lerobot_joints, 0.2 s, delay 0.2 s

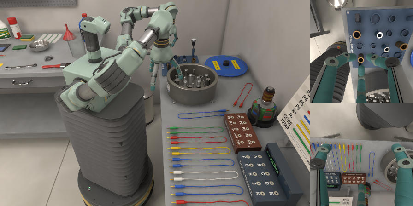R joints 126 12 -79 87 -105 137 122, 383 -8 1163, 0 0 -100, 0 100 0, 142, tips 0 -82 147, 71 41 147, -71 41 147. L joints 61 125 -50 108 -111 122 4, 150 604 1004, 0 -1 -100, 56 83 -1, 28, tips 0 22 147, 19 -11 146, -19 -11 146. Torso joints 256. Base. Camera 754 -776 1707, -37 69 -63, 89 45 -2
{"right_j1.pos": 126.2, "right_j2.pos": 12.5, "right_j3.pos": -79.4, "right_j4.pos": 87.4, "right_j5.pos": -105.5, "right_j6.pos": 137.0, "right_j7.pos": 122.5, "right_grip.pos": 100, "right_thumb_x.pos": 0.0, "right_thumb_y.pos": -81.8, "right_thumb_z.pos": 146.7, "right_index_x.pos": 70.7, "right_index_y.pos": 40.7, "right_index_z.pos": 146.7, "right_middle_x.pos": -70.7, "right_middle_y.pos": 40.7, "right_middle_z.pos": 146.7, "left_j1.pos": 60.7, "left_j2.pos": 125.0, "left_j3.pos": -50.4, "left_j4.pos": 107.9, "left_j5.pos": -111.4, "left_j6.pos": 122.1, "left_j7.pos": 4.1, "left_grip.pos": 19, "left_thumb_x.pos": 0.0, "left_thumb_y.pos": 22.0, "left_thumb_z.pos": 146.7, "left_index_x.pos": 18.8, "left_index_y.pos": -10.6, "left_index_z.pos": 146.4, "left_middle_x.pos": -18.8, "left_middle_y.pos": -10.7, "left_middle_z.pos": 146.5, "t1.pos": 255.6, "forward.pos": 0.0, "left.pos": 0.0, "turn_left.pos": 0.0}

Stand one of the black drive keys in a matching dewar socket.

{"right_j1.pos": 126.2, "right_j2.pos": 12.5, "right_j3.pos": -79.4, "right_j4.pos": 87.4, "right_j5.pos": -105.5, "right_j6.pos": 137.0, "right_j7.pos": 122.5, "right_grip.pos": 100, "right_thumb_x.pos": 0.0, "right_thumb_y.pos": -81.8, "right_thumb_z.pos": 146.7, "right_index_x.pos": 70.7, "right_index_y.pos": 40.7, "right_index_z.pos": 146.8, "right_middle_x.pos": -70.7, "right_middle_y.pos": 40.7, "right_middle_z.pos": 146.8, "left_j1.pos": 62.2, "left_j2.pos": 127.6, "left_j3.pos": -61.4, "left_j4.pos": 95.5, "left_j5.pos": -111.5, "left_j6.pos": 115.3, "left_j7.pos": -8.4, "left_grip.pos": 20, "left_thumb_x.pos": 0.0, "left_thumb_y.pos": 22.5, "left_thumb_z.pos": 146.3, "left_index_x.pos": 19.2, "left_index_y.pos": -10.8, "left_index_z.pos": 146.5, "left_middle_x.pos": -19.5, "left_middle_y.pos": -11.0, "left_middle_z.pos": 146.7, "t1.pos": 255.7, "forward.pos": 0.0, "left.pos": 0.1, "turn_left.pos": 0.0}
